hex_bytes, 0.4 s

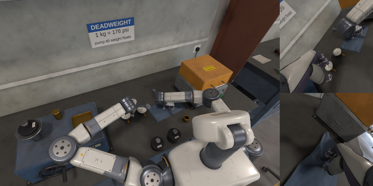R 226 958 766, -2 100 0, 86 1 52, 15, tips 15 32 125, 21 61 125, 4 63 125, -12 61 122, -28 64 109. L -33 760 572, 1 100 0, -6 0 -100, 30, tips 15 -24 124, 21 -70 125, 4 -69 125, -12 -70 122, -28 -72 109. Base. Camera 1854, 1 72 70, 100 -1 0

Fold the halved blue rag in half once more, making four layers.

800800800800800800FA57FF84F7FD7FF7AE7FF8017AB7FD7FF7A37FC7FE7B0800800800800800800800B08800800800800800800800800800800800800800800800800800800
